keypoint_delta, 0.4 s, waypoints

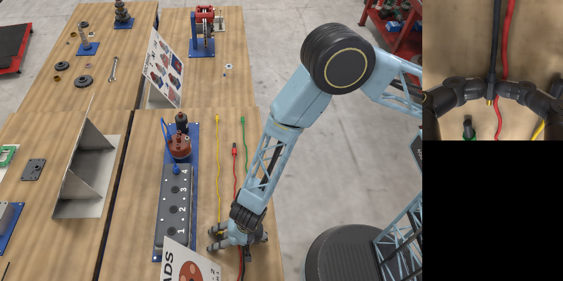R 78 1068 429, 0 99 10, -100 0 3, 10, tips 0 -20 158, 30 116 165, 0 14 160, -30 114 165. Camera 1928, -3 77 64, 100 3 0

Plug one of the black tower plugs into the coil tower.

R500496501490500500510501499t500504498i500499501m500495498r500494504
